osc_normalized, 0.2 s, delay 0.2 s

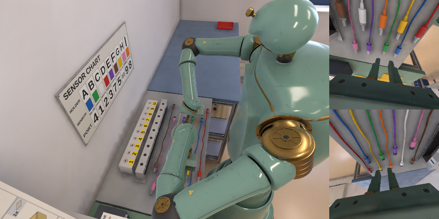R 328 -168 77, 0 -59 -81, 100 0 0, 20. L 328 216 78, 0 42 -91, -100 0 0, 24. Base. Camera 269 549 836, 20 -67 -72, -97 -24 -5

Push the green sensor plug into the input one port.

[-0.001, -0.011, -0.057, 0.000, 0.000, 0.000, 0.64, -0.004, -0.002, -0.060, 0.000, 0.000, 0.000, 0.57, 0.000, 0.000, 0.000]
